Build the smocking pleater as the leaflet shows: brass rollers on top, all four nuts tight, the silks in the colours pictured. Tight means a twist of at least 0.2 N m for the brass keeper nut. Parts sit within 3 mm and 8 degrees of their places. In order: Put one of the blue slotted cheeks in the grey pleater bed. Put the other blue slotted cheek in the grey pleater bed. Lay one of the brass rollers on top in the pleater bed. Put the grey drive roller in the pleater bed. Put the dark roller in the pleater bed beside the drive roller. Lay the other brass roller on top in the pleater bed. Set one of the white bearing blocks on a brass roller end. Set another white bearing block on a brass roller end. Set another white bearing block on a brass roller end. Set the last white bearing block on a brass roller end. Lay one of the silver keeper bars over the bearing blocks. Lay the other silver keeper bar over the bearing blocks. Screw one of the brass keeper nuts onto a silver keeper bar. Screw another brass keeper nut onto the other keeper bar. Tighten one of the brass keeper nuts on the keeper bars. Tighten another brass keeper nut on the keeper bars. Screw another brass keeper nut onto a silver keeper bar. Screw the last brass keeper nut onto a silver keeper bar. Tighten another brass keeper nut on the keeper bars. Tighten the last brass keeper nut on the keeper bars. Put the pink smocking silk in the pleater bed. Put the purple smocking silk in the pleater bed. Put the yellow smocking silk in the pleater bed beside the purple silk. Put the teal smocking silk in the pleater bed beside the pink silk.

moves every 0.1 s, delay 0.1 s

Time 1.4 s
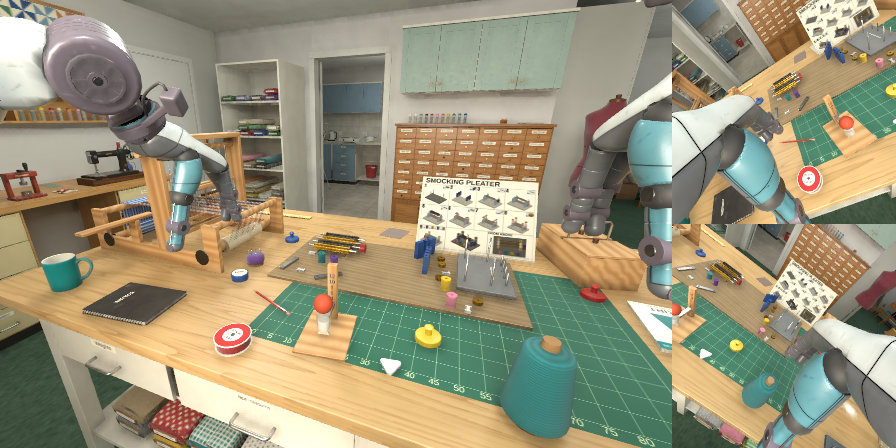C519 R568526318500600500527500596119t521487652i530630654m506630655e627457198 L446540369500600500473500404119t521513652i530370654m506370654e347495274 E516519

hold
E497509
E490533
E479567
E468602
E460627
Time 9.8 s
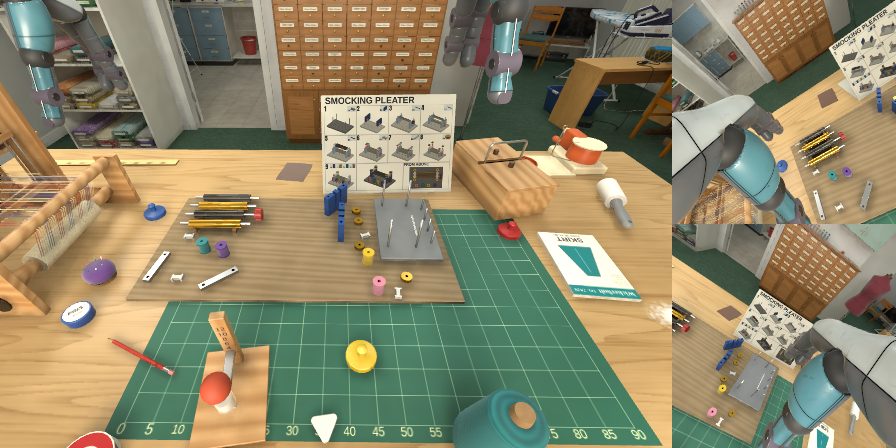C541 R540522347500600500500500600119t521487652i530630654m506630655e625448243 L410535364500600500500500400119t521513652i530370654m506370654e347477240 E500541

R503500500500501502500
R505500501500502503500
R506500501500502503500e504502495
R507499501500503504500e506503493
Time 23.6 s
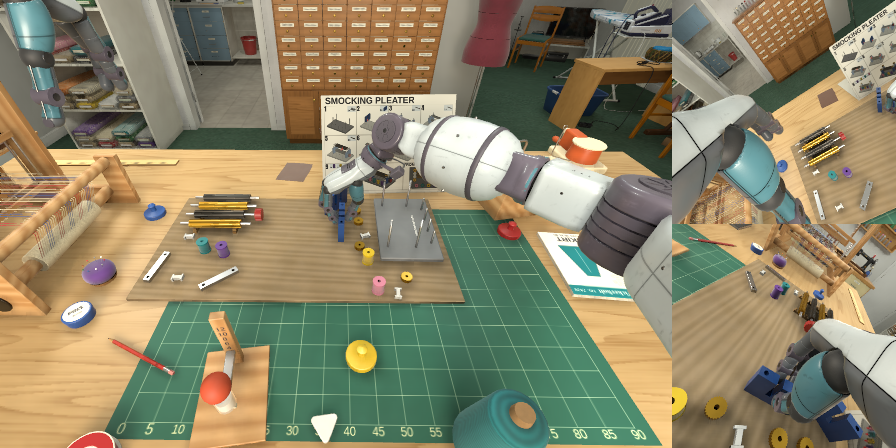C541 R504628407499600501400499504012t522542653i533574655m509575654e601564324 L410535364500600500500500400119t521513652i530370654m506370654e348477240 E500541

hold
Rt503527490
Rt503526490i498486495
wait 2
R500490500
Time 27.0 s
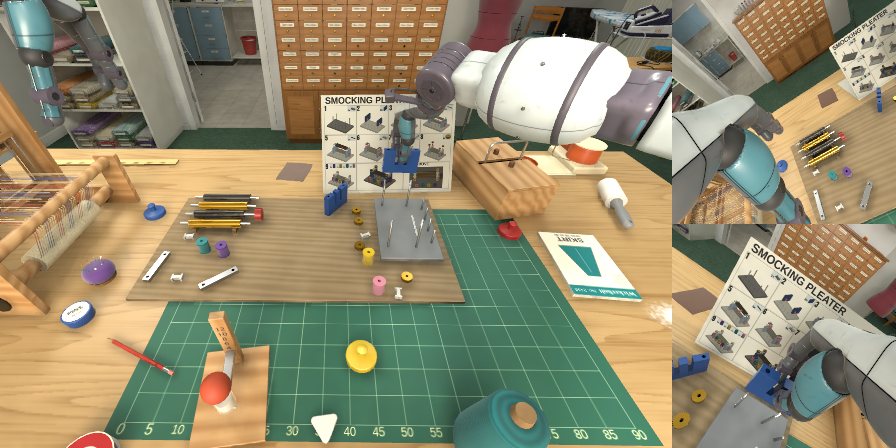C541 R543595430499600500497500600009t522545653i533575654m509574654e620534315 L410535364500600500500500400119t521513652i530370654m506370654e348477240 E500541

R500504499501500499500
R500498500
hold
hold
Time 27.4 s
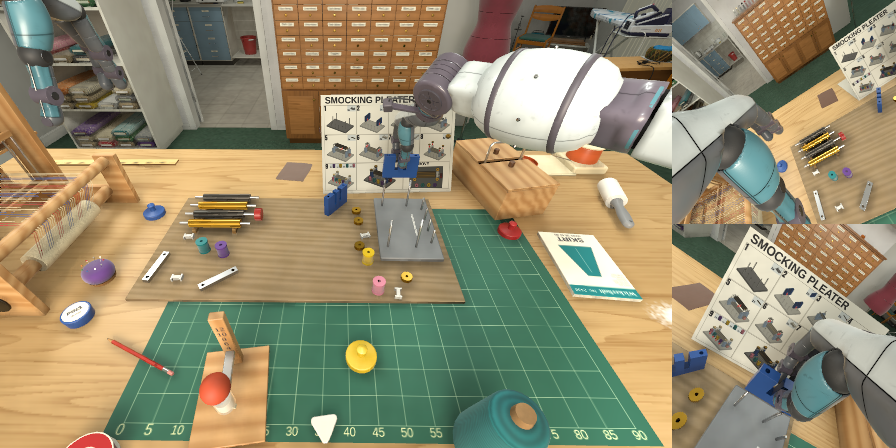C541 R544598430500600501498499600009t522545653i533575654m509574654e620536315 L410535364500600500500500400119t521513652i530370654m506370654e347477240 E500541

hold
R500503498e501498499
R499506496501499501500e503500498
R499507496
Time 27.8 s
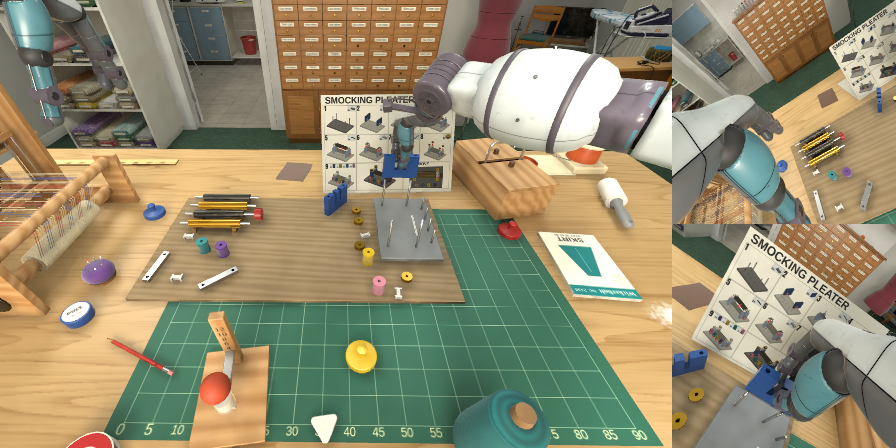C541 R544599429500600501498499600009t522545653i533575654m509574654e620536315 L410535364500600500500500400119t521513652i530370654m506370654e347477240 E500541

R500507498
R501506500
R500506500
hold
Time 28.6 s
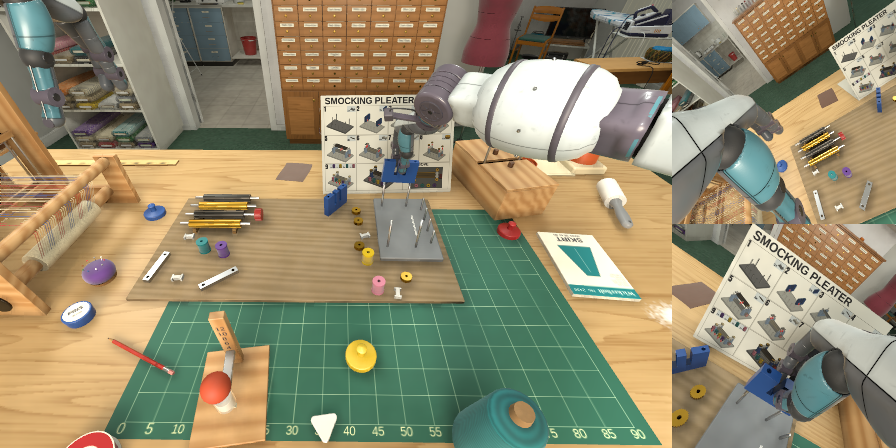C541 R544602429499600502497498600009t521545653i533574654m509574654e621537315 L410535364500600500500500400119t521513652i530370654m506370654e347477240 E500541

R498503500500501499500
R499502500
R499502500500501500500
hold
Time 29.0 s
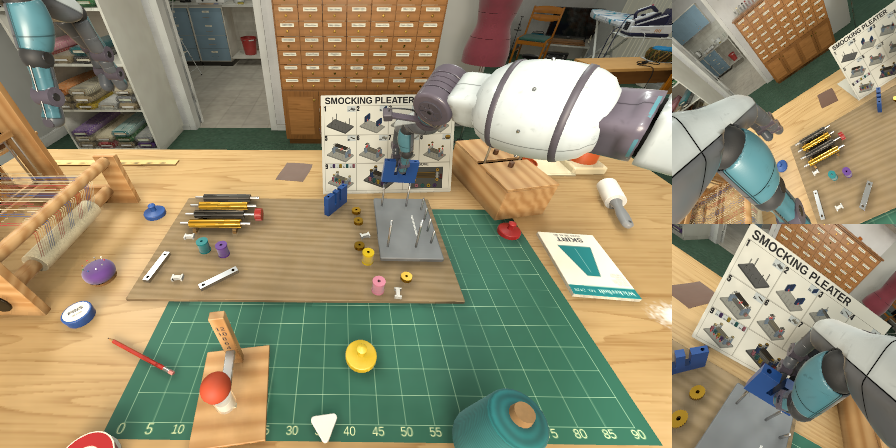C541 R544602429499600502498497600009t521545653i533574654m509574654e621537315 L410535364500600500500500400119t521513652i530370654m506370654e347477240 E500541

hold
R499502501
R498502500
R498503500
R499504499
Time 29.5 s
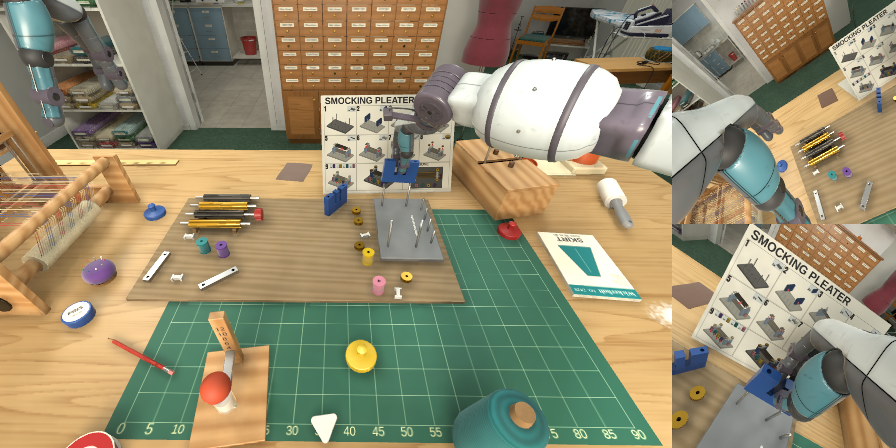C541 R544602429498600502499497600009t521545653i533574654m509574654e621537315 L410535364500600500500500400119t521513652i530370654m506370654e347477240 E500541

R499506500
R499506500
hold
R499506500499500499500
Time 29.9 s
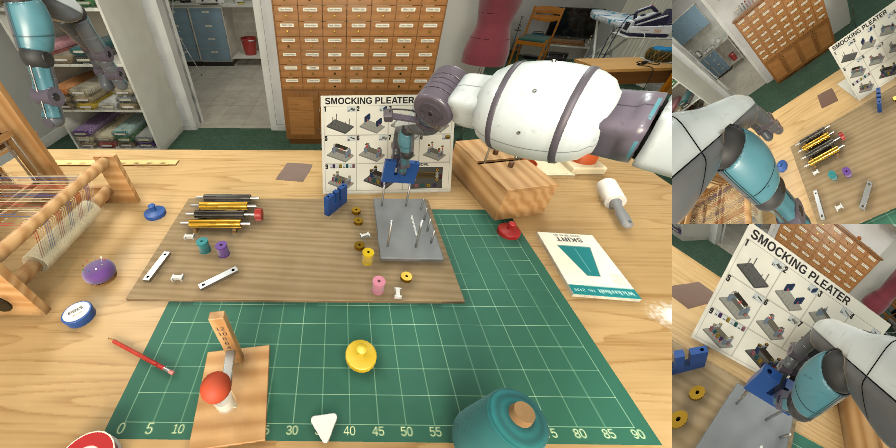C541 R544602429498600503499497600009t521545653i533574654m509574654e621538315 L410535364500600500500500400119t521513652i530370654m506370654e347477240 E500541

hold
R498505500
R498504500
R498503500500501500500
R499502500
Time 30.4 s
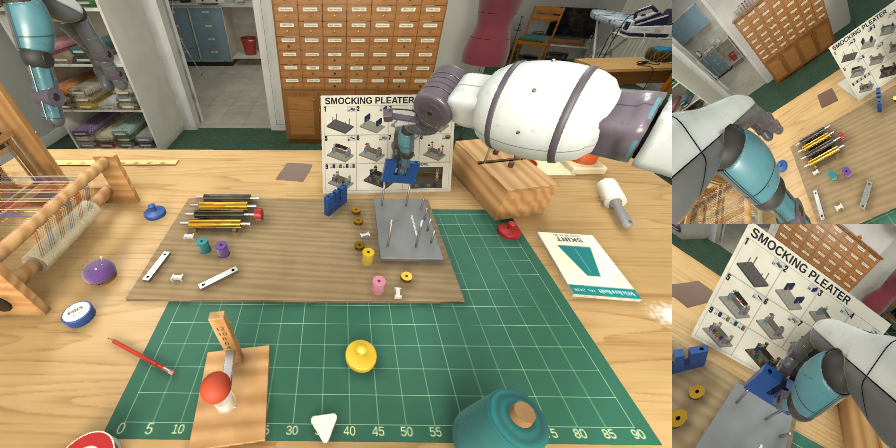C541 R544602429499600502499498600009t521545653i533574654m509574654e621538315 L410535364500600500500500400119t521513652i530370654m506370654e347477240 E500541

hold
R500502500t505525491
R500501501
R499499501
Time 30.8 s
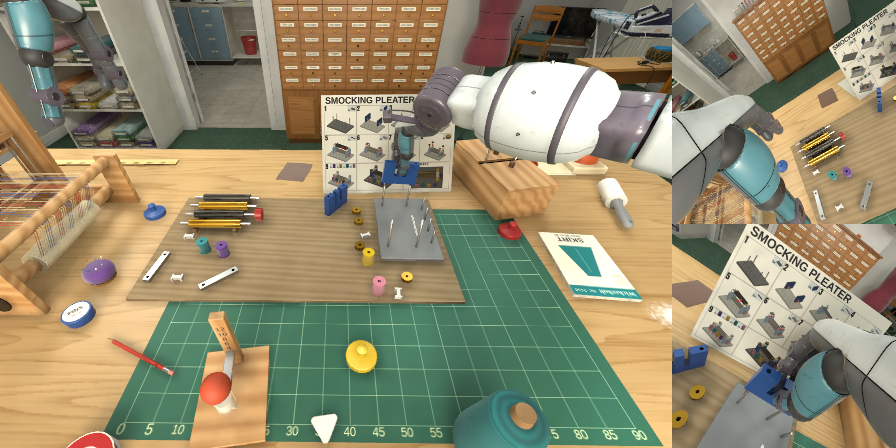C541 R544603429499600502500498600009t521545653i533574654m509574654e622538314 L410535364500600500500500400119t521513652i530370654m506370654e348477240 E500541

hold
R498499500
R499499499
hold
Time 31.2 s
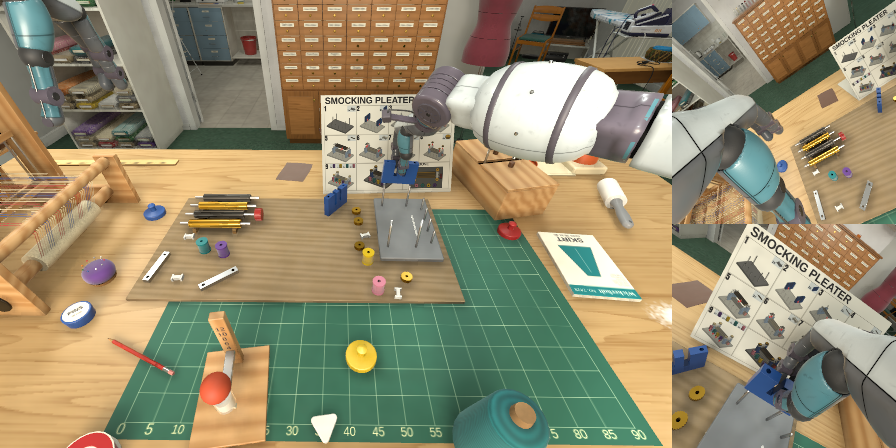C541 R544603429499600502500498600009t521545653i533574654m509574654e621538315 L410535364500600500500500400119t521513652i530370654m506370654e347477240 E500541

R500499498
hold
R501499499
hold
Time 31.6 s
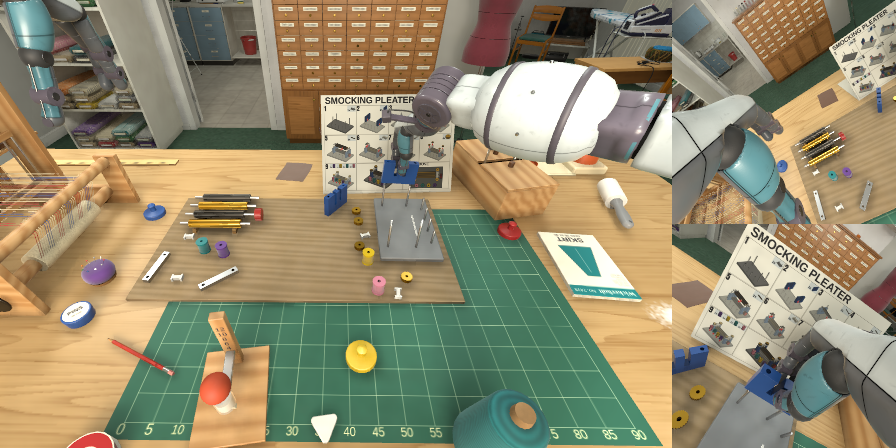C541 R544603429499600502500498600009t521545653i533574654m509574654e621538314 L410535364500600500500500400119t521513652i530370654m506370654e347477240 E500541

R502500500
R501501500
R500503500
R499503500
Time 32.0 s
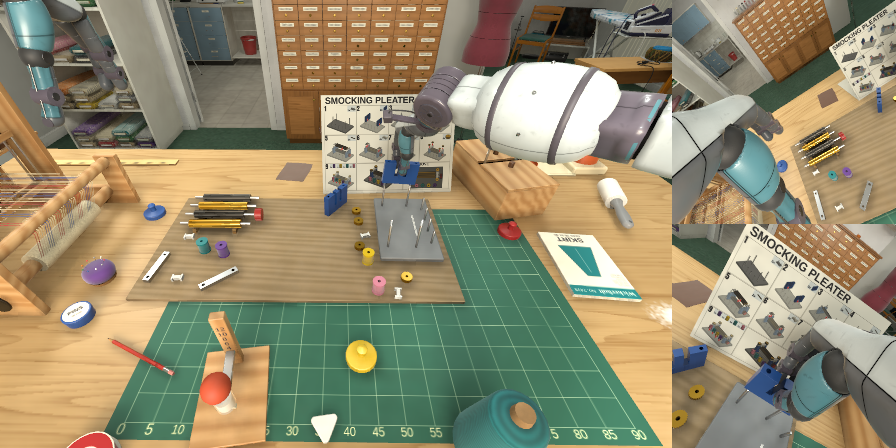C541 R544603429499600502500498600009t522545653i533574654m509574654e622538314 L410535364500600500500500400119t521513652i530370654m506370654e347477240 E500541

hold
hold
hold
R499507500e498499501
R499515500
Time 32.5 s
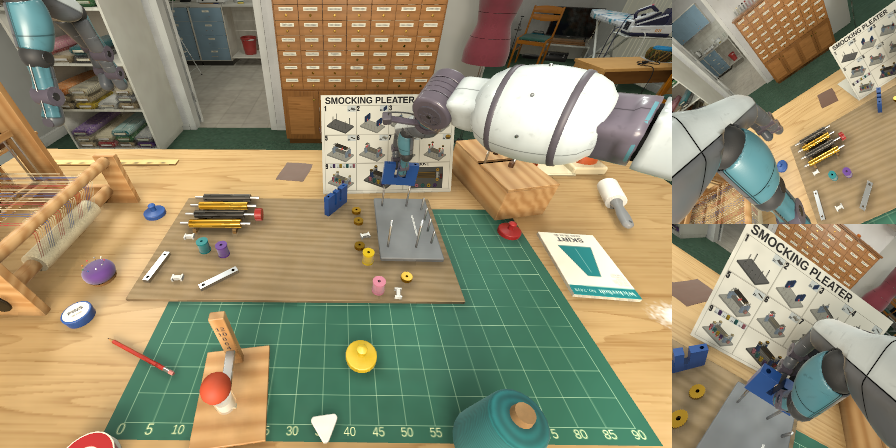C541 R544604429499600502500498600009t522545653i533574654m509574654e621539314 L410535364500600500500500400119t521513652i530370654m506370654e347477240 E500541

R500522500
R501525500
R500526500
R500526500
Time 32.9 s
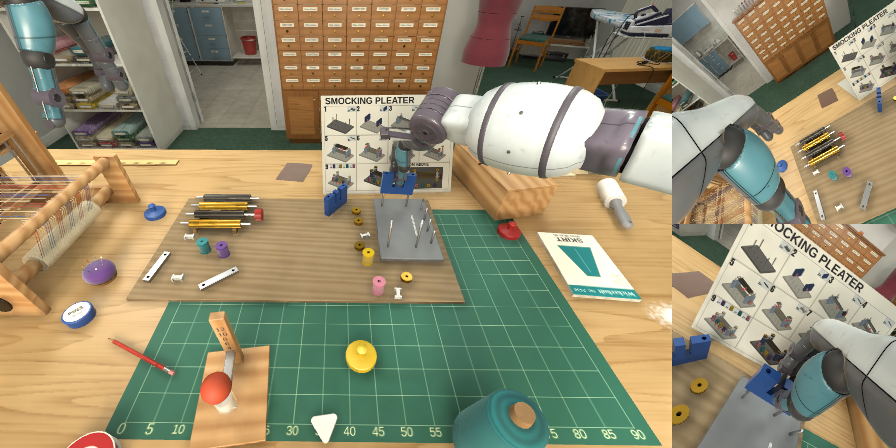C541 R544613429499600502500498600009t522545653i533574654m509574654e621542315 L410535364500600500500500400119t521513652i530370654m506370654e347477240 E500541

R500523500e497509502
R501521500e497507502
R500515500
R500511499
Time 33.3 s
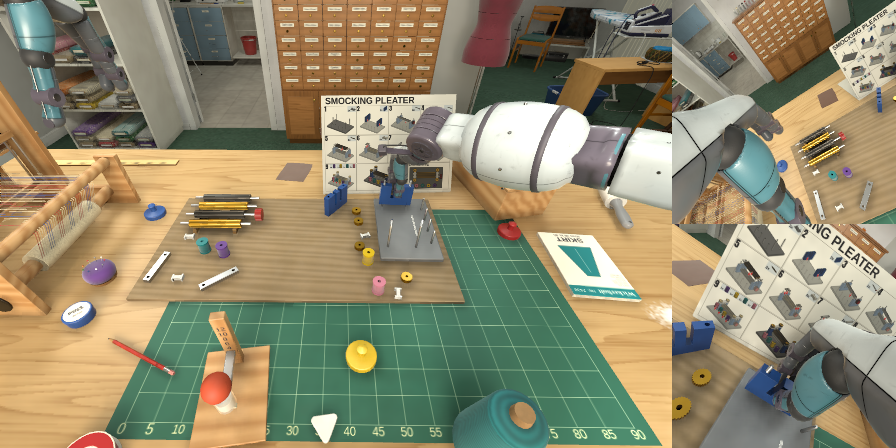C541 R544622429499600502500498600009t522545653i533574654m509574654e620546316 L410535364500600500500500400119t521513652i530370654m506370654e348477240 E500541

R500506499
hold
Ri498485494
hold
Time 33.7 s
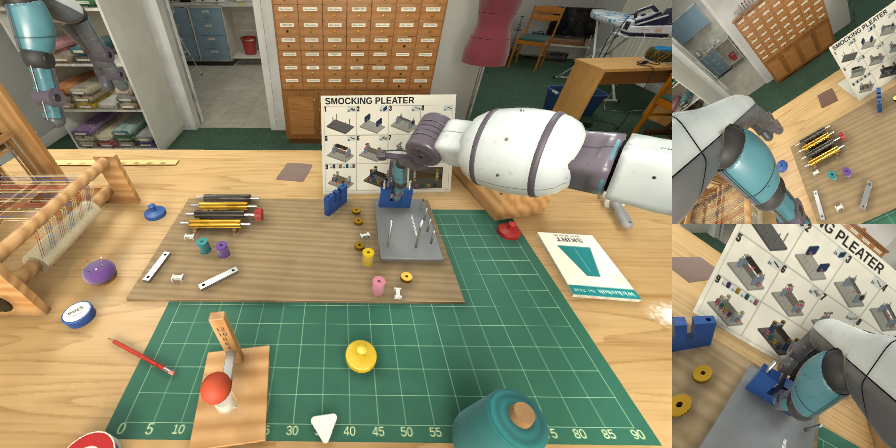C541 R544624429499600502500498600009t522545653i533574654m509574653e619547316 L410535364500600500500500400119t521513652i530370654m506370654e347477240 E500541

hold
R500501500t502513496i499492497m499494497
Rt501500500i500500501m500499500
Rt500499500i500501500m500501500
Ri500501500
Rt500500499m500501500
Rt500499500i500501500m500501500
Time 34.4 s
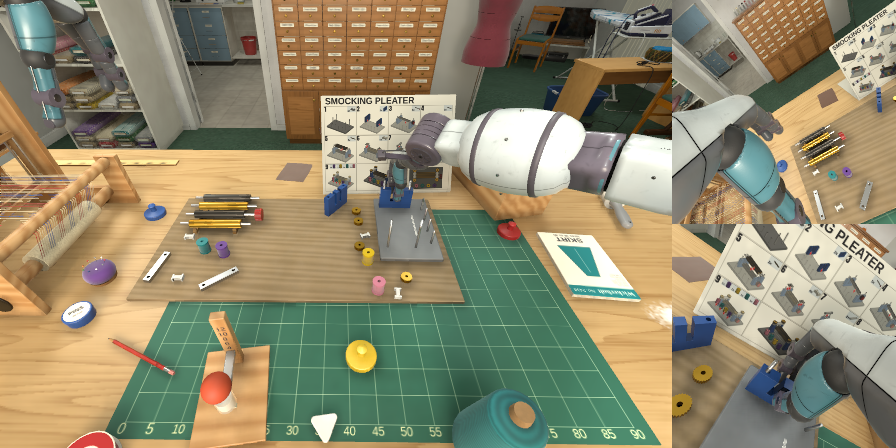C541 R544625429499600502500498600013t521543653i533576655m510576654e619548316 L410535364500600500500500400119t521513652i530370654m506370654e348477240 E500541

Rt500495500i500505500m500505500
Rt500489500i500510499m500510500
hold
Ri500504500m500504500
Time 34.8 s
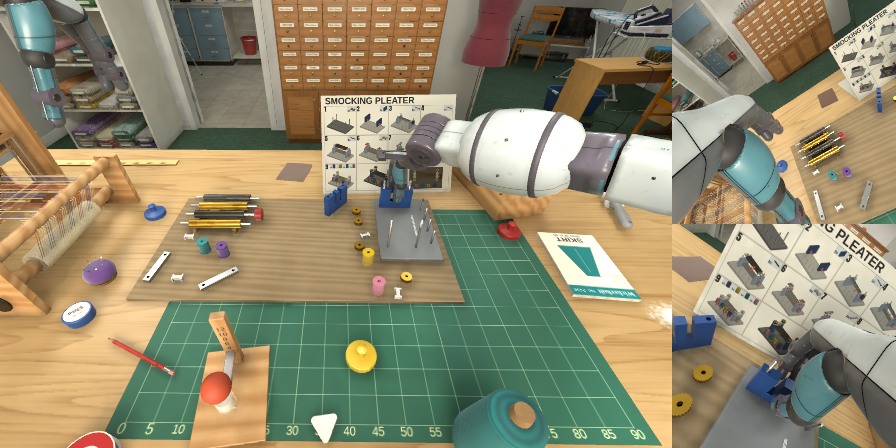C541 R544625429499600502500498600027t521536653i533583654m510583654e619548316 L410535364500600500500500400119t521513652i530370654m506370654e347477240 E500541

Ri501499501
Rm499499501
R500495500
R500485500
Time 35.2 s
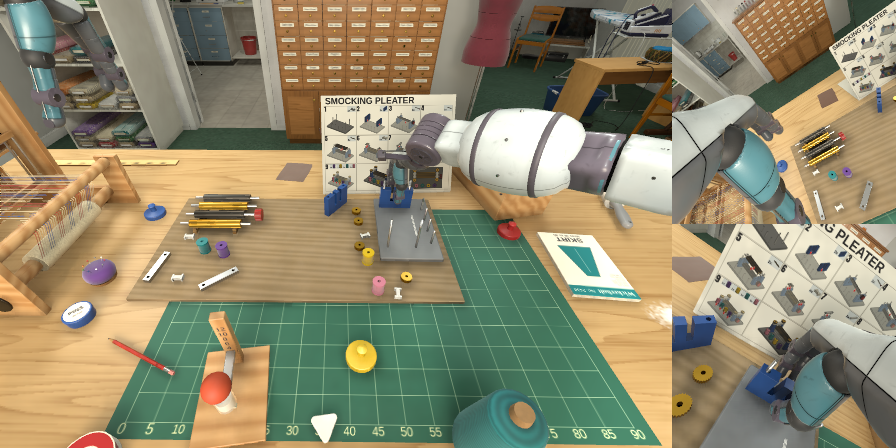C541 R544625429499600502500498600033t521531653i534584655m509585654e619548316 L410535364500600500500500400119t521513652i530370654m506370654e347477240 E500541

R498473500500499500500t500498501i500502500m500502500
R494464500500497500500e500482502
R486469500499492499500
R477484502499486499500
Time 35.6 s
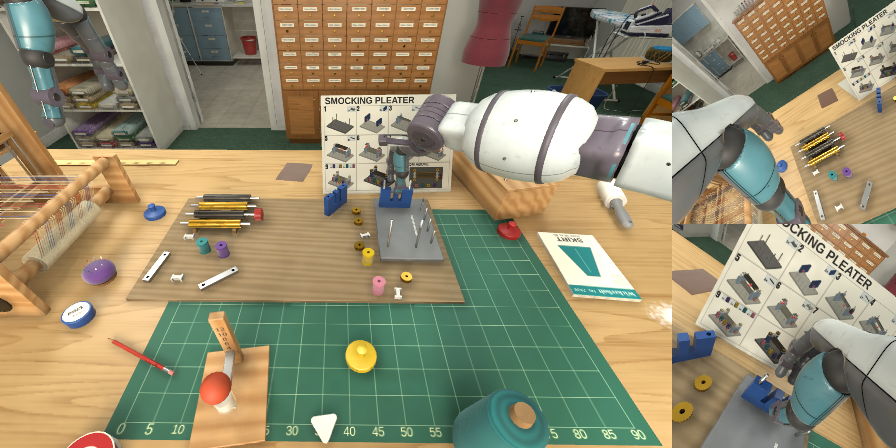C541 R543615429499600502498498600035t521530653i534585655m509586655e620543315 L410535364500600500500500400119t521513652i530370654m506370654e347477240 E500541

R469499503499482500500
R466505503500480500500
R467505503500480500500e484504509
R467503502500479500500e483503509
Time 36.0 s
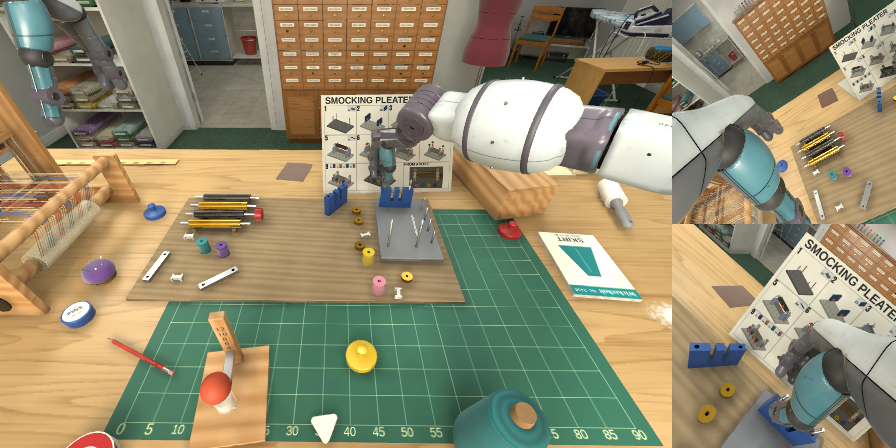C541 R530612429500600501472499596036t521529654i534586655m509587655e615542318 L410535364500600500500500400119t521513652i530370654m506370654e348477240 E500541

R468503502500480500500e481505510
R466505501500480500500e479510511
R466505502499480500500e477511511
R466504503499480501500e475511511
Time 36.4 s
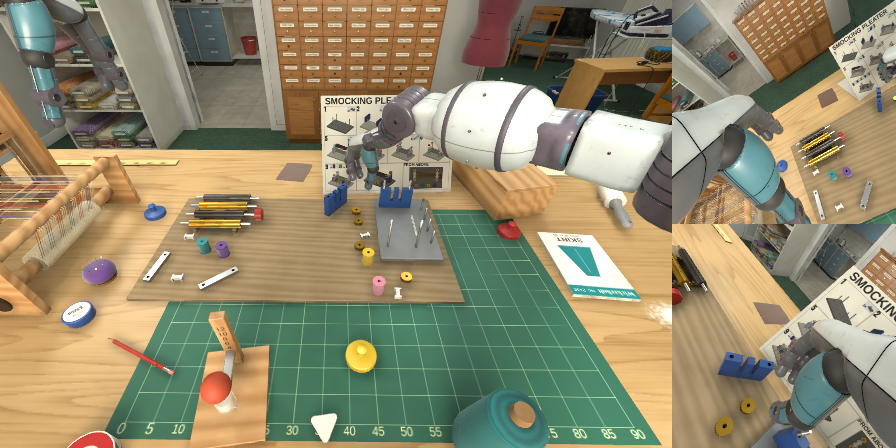C541 R516614431500600501446499584036t521529654i534586655m509587655e607545323 L410535364500600500500500400119t521513652i530370654m506370654e348477240 E500541

R469504503500481501500
R471504502500482500500
R476504501500485500500
R481502501500489500500
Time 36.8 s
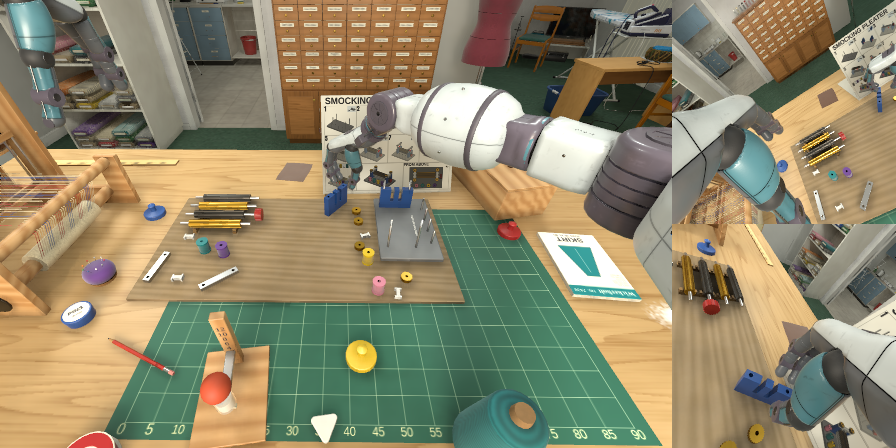C541 R504616431500600500426500567036t521529654i534586655m509587655e597550327 L410535364500600500500500400119t521513652i530370654m506370654e348477240 E500541

R489502501500494500500
R496500500500497500500
R500500500
hold
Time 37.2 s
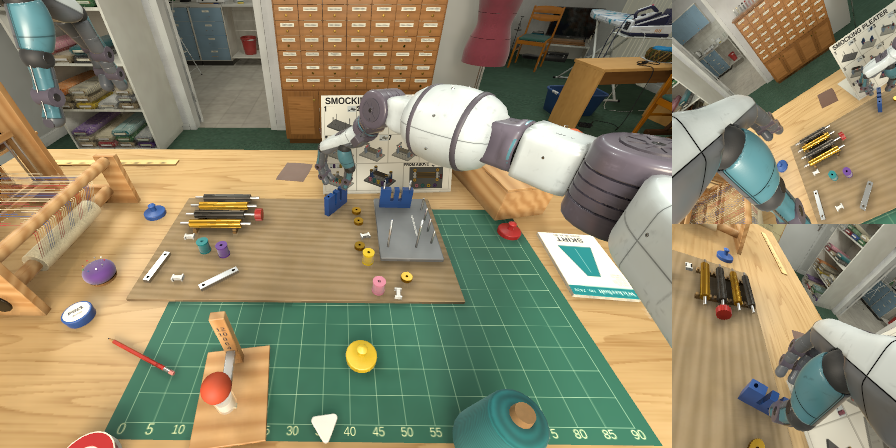C541 R500616432500600500421500561036t521529654i534586655m509587655e592552329 L410535364500600500500500400119t521513652i530370654m506370654e348477240 E500541

hold
R500508501
R500517502500501500500
R500523502e496509501
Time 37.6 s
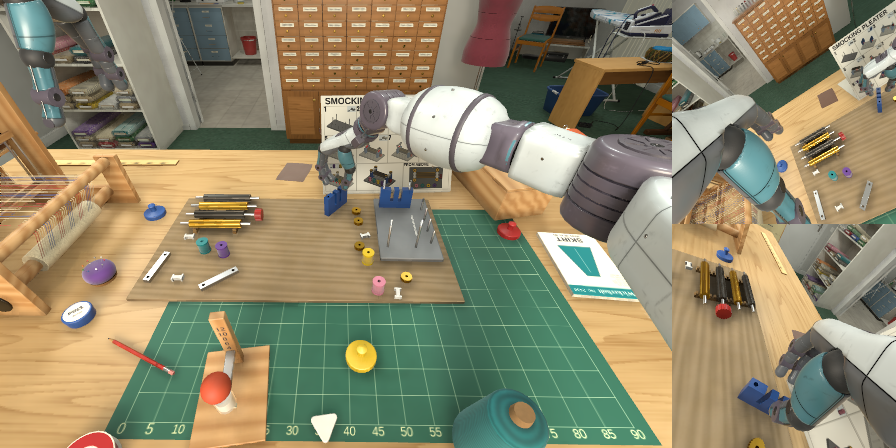C541 R500618432500600500421500561036t521529654i534586655m509587655e592553329 L410535364500600500500500400119t521513652i530370654m506370654e348477240 E500541

R500522501e497507500
R500519500
R501517499
R500511500
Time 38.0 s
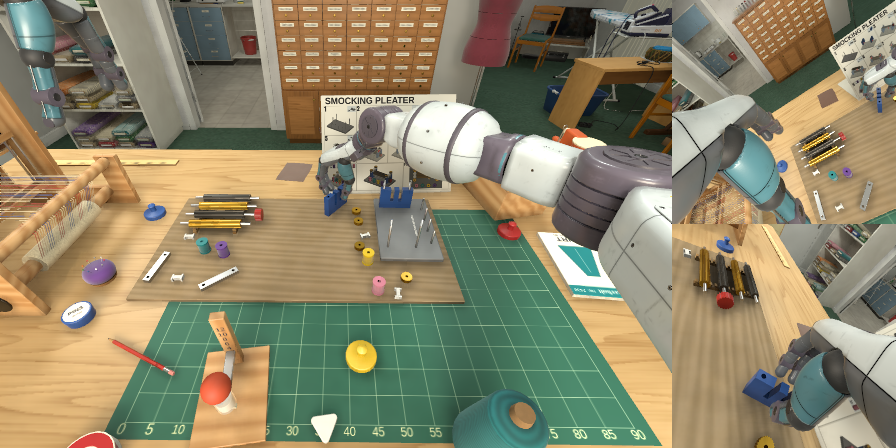C541 R500626432500600500421500562036t521529654i534586655m509587655e590556329 L410535364500600500500500400119t521513652i530370654m506370654e347477240 E500541

R500505500
hold
Rt500504500i500497500m500498500
Rt500507500i500494500m500495500
Ri500494500m500495500
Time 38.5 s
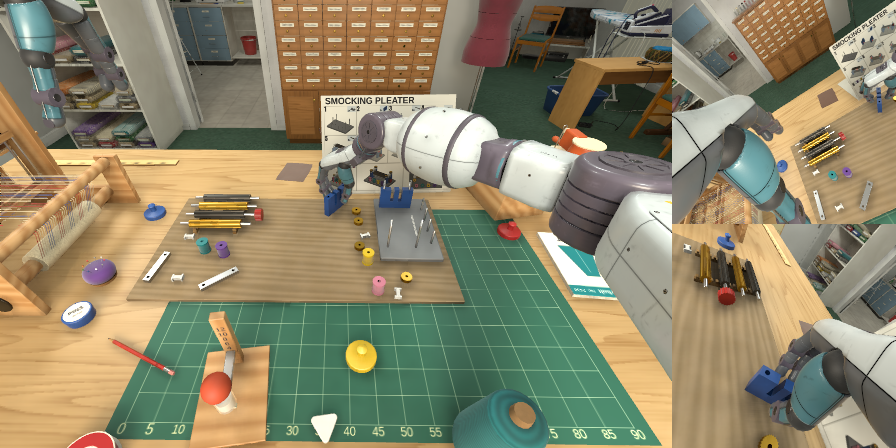C541 R500629432500600500421500562035t521530654i534585655m509586655e590558329 L410535364500600500500500400119t521513652i530370654m506370654e348477240 E500541

Rt500506500i500493500m500495500
Rt500505500i500494500m500495500
Rt500505500i500493500m500495500
Rt500506500i500493500m500494500
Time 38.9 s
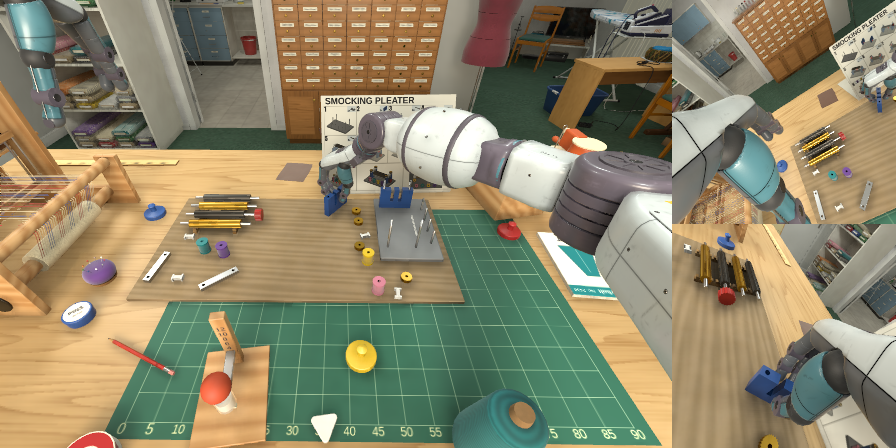C541 R500629432500600500421500562020t521538654i534577655m509580655e590558329 L410535364500600500500500400119t521513652i530370654m506370654e347477240 E500541

Rt500506500i500498500m500494500
Rt500501499m500494499
Rt500507498i499494498m500498499
Rt501516495i498489497m500494497
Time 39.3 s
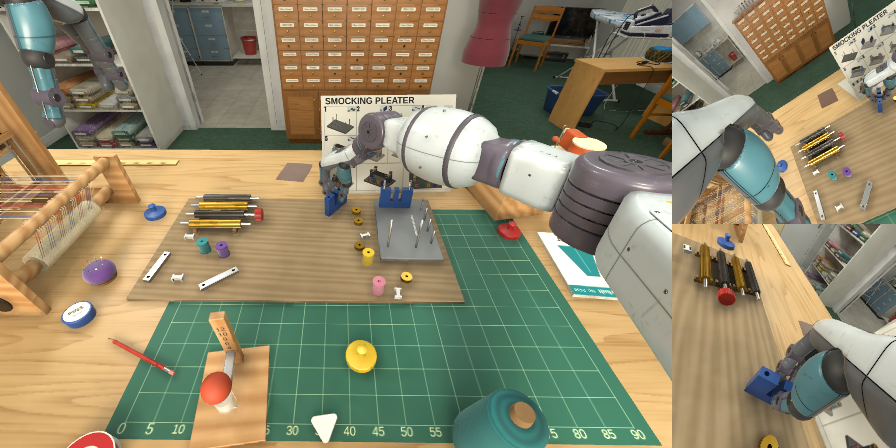C541 R500628432500600500421500562013t521541654i534574656m509574655e590558329 L410535364500600500500500400119t521513652i530370654m506370654e348477240 E500541

Rt502519494i498489496m500494496
Ri498490497
Rt502517495m499494497
hold
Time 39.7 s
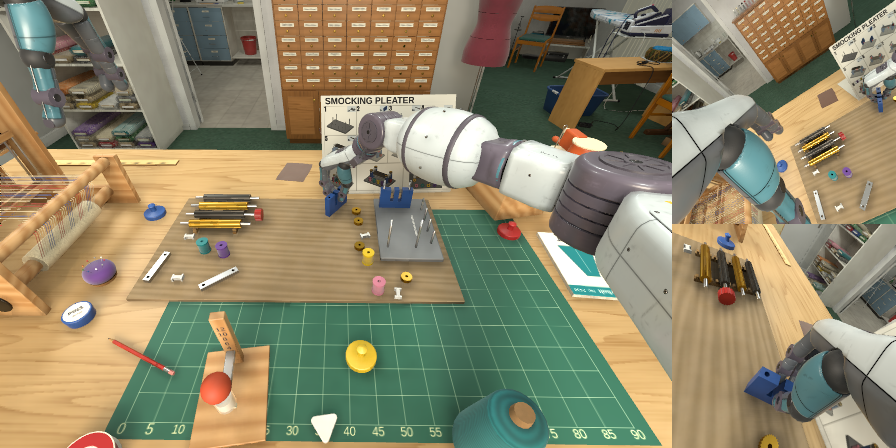C541 R500629432500600500421500562010t521543653i534572655m510574654e590558329 L410535364500600500500500400119t521513652i530370654m506370654e347477240 E500541

hold
R500490500
R501480499500501500500t503516495
R507469493500505500500
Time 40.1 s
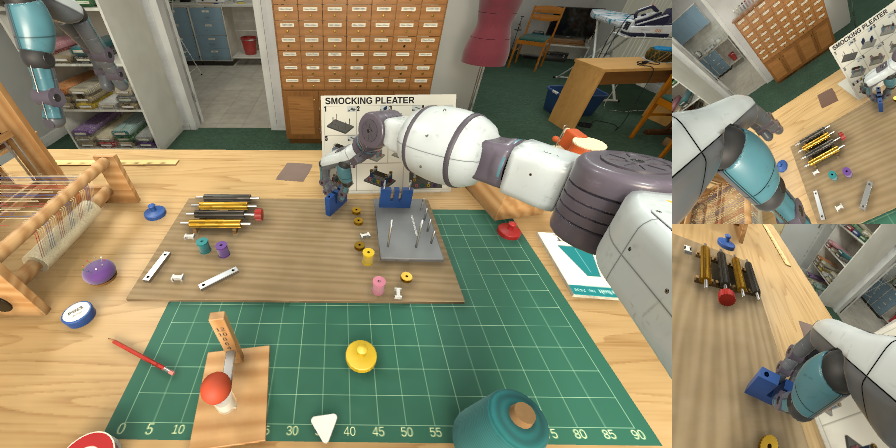C541 R500627432500600500421500562010t521543653i534572655m509574654e590558329 L410535364500600500500500400119t521513652i530370654m506370654e347477240 E500541

R515467483500509500500t503518494i498490496m499492497e531474492
R525469474500514500500t503520494i498489496e544470485
R531475467500517500500t503520493i498488496m499491497e549472480
R533480465499519500500e547476477
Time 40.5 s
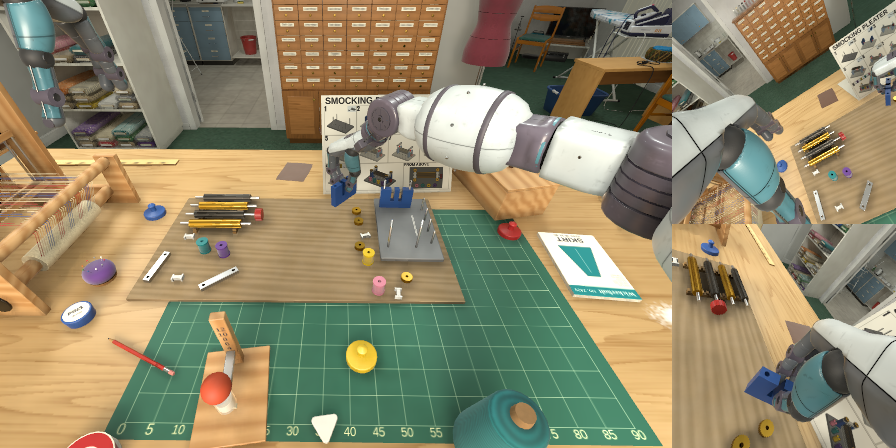C541 R507615425500600500431500573010t521543653i534572655m509574654e601548326 L410535364500600500500500400119t521513652i530370654m506370654e348477240 E500541

R532482465499519500500e543479476
R531481466499520500500e539481476
R531481465499520500500e536485476
R531480466499519500500t503519494i498490496m500492496e531487477
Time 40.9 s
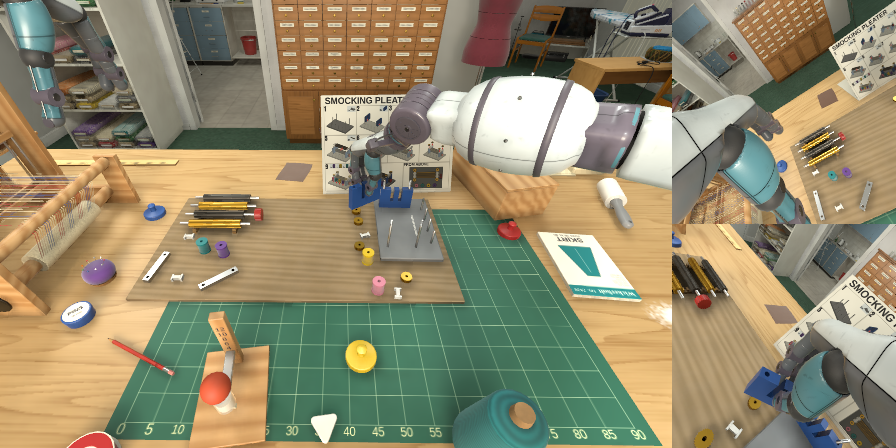C541 R520607410500600501454499589010t521543653i534572655m509574655e620539316 L410535364500600500500500400119t521513652i530370654m506370654e347477240 E500541

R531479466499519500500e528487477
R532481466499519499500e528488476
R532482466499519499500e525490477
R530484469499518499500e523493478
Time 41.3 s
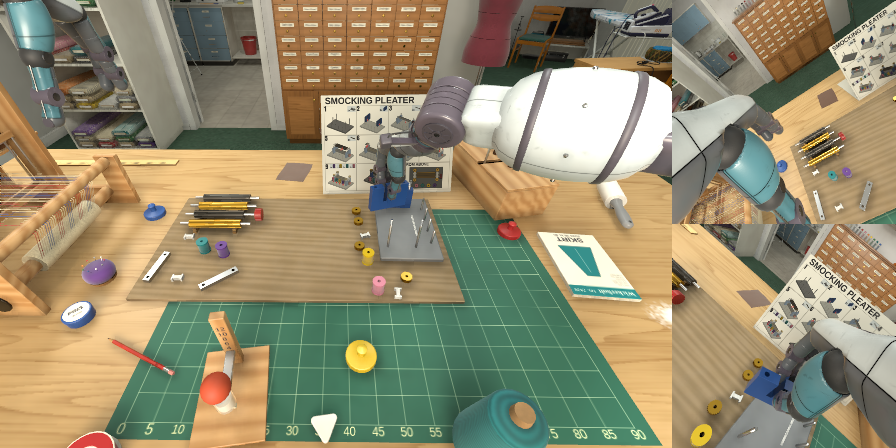C541 R533599397499600501479499598010t521543653i534572655m509574654e633535306 L410535364500600500500500400119t521514652i530370654m506370654e347477240 E500541

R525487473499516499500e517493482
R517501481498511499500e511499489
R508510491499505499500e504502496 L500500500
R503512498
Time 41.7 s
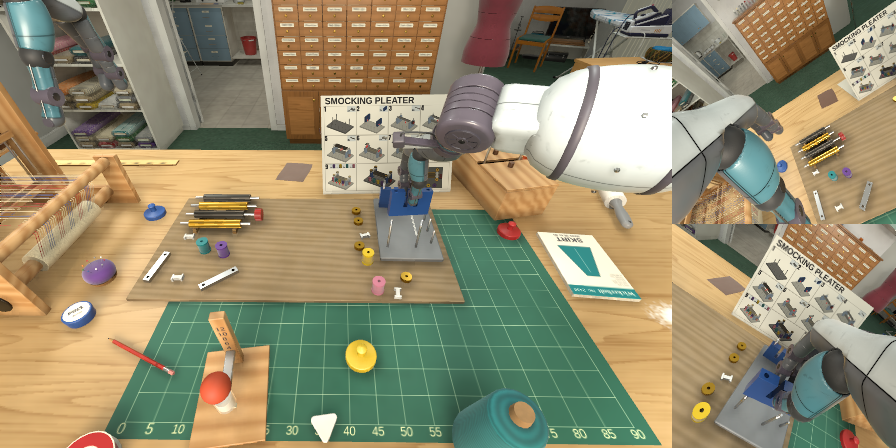C541 R542596387499600501498499600007t521544653i534571655m509573654e640533298 L410535364500600500500500400119t521513652i530370654m506370654e347477240 E500541

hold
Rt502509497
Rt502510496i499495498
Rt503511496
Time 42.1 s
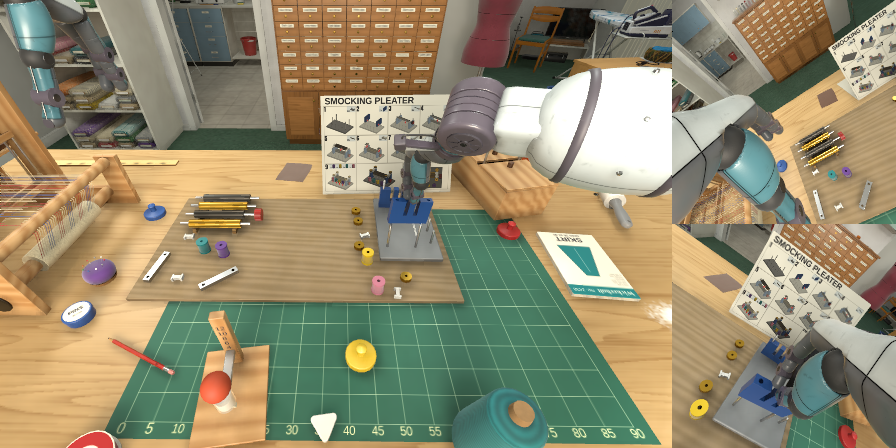C541 R543596387500600501499499600000t520551651i533565653m509570653e641533298 L410535364500600500500500400119t521513652i530370654m506370654e347477240 E500541

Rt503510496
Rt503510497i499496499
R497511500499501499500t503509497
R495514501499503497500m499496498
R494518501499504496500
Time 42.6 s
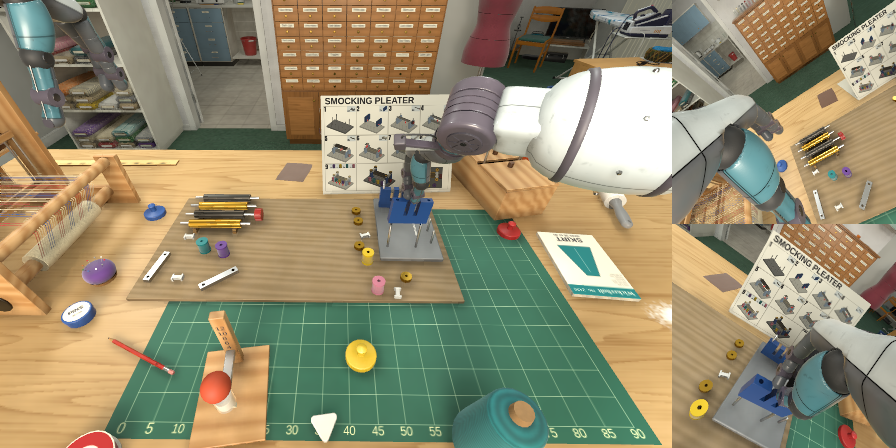C541 R543596387500600501500499600000t519551651i532565653m509570653e641533298 L410535364500600500500500400119t521513652i530370654m506370654e347477240 E500541

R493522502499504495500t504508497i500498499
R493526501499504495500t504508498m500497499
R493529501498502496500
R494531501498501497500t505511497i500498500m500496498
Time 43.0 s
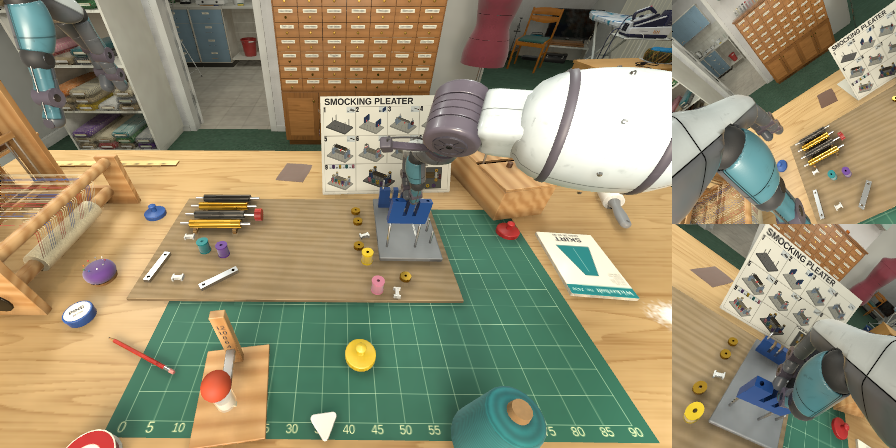C541 R542597388505600502507498600000t518551650i532563652m508571653e637533302 L410535364500600501500501400119t521513652i530370654m506370654e347477241 E500541

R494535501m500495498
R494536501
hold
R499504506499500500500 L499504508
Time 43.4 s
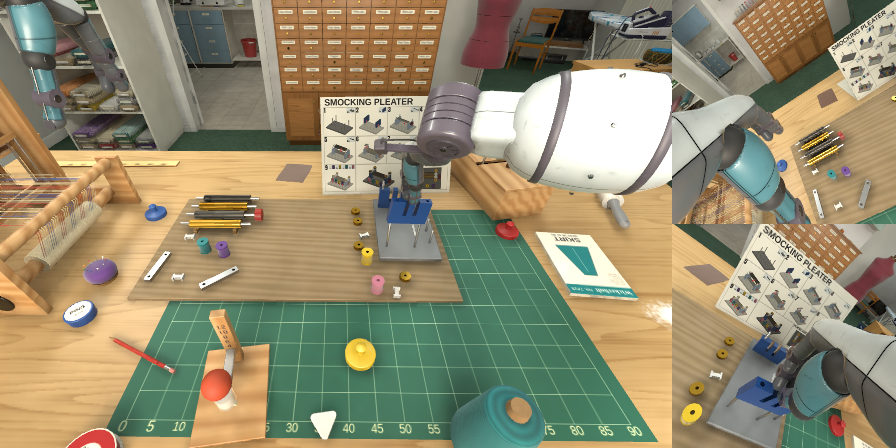C541 R542597389507600503509496600000t517551651i532563652m509570653e636533304 L410535364500600501500501400119t521513652i530370654m506370654e347477242 E500541

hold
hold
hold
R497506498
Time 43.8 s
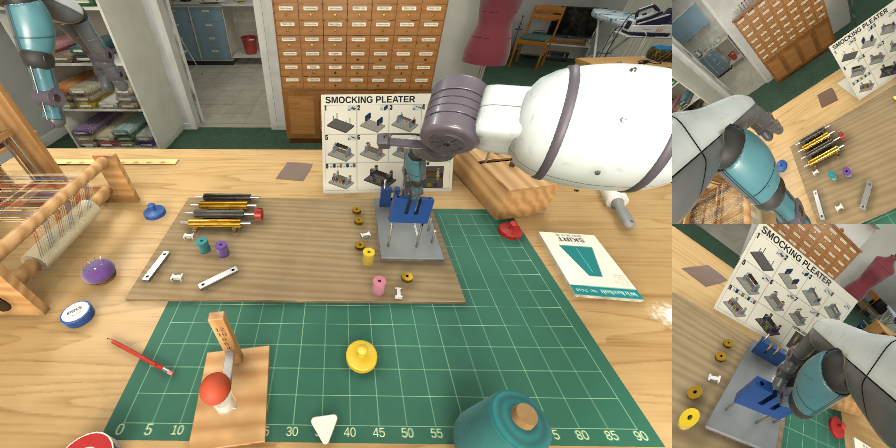C541 R543596388506600502509497600000t518552651i532563653m509571654e637532300 L410535364500600500500500400119t521514652i530370654m506370654e347477239 E500541

Rt505507498i500497499m500498499
R497506500499499500500t504500499i501503500m500502500
R498507500499497502500t503489502i501510501m500508501
R499509499499496504500t502483503m500511502
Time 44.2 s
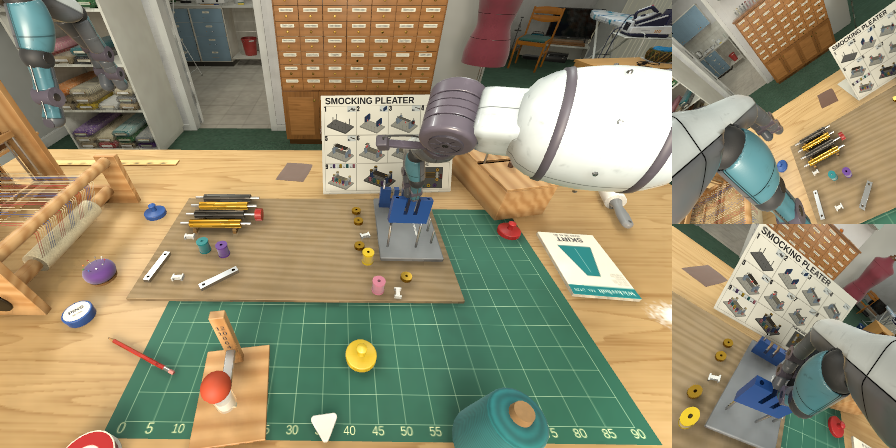C541 R543596388506600503509497600000t519553650i532565653m509569652e637533302 L410535364500600501500501400119t521514652i530370654m506370654e347477240 E500541

R499510498498495506500t503481504i501514502m500509502e509504491
R500513498498494506500t505484503i501510501m500505501
R500515500499494506500t507490502i500506501
R500518500499495506500t508492501
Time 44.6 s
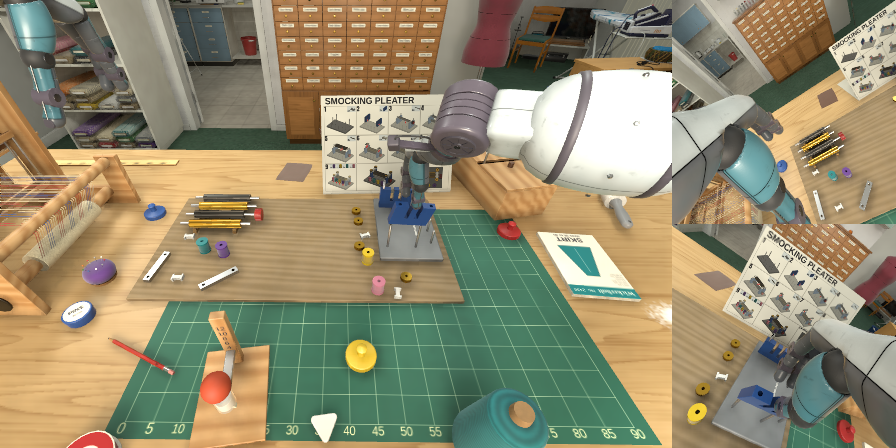C541 R543597388500600502503498600022t517537653i534578654m509580654e640534298 L410535364500600501500501400119t521514652i530370654m506370654e347477240 E500541

R500521500499497505500t508493502
R499524500499498504500t509492502i500499500
R499526500499498502500t506496502i500497500m500498500
Rt504498502i500494500m500495500
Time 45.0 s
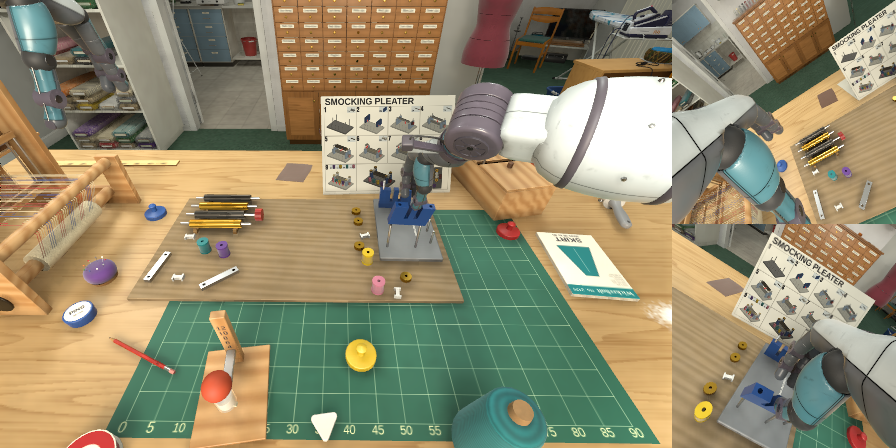C541 R543598388493600501498499600023t518537651i533581655m509580654e643536296 L410535364500600501500501400119t521514652i530370654m506370654e347477241 E500541

hold
Ri500494500m500495500
Rt504491503i500494500m500495500
Rm500495500
